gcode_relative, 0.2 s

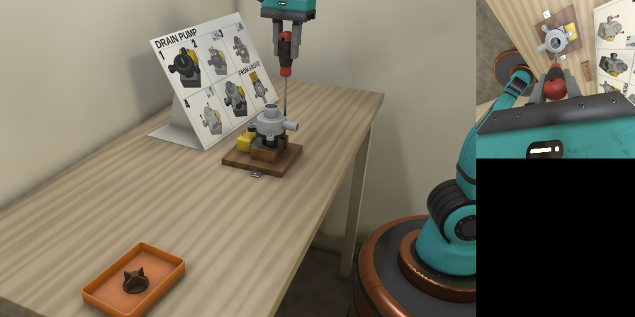R 536 36 260, -1 0 -100, 88 -47 -1, 32. Camera 508 1040 526, 12 -87 -48, -99 -13 0

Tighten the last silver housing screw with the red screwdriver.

G91 G1 X-2.4 Y-0.7 Z0.3 A-0.3 B-0.1 C23.5 S21.8
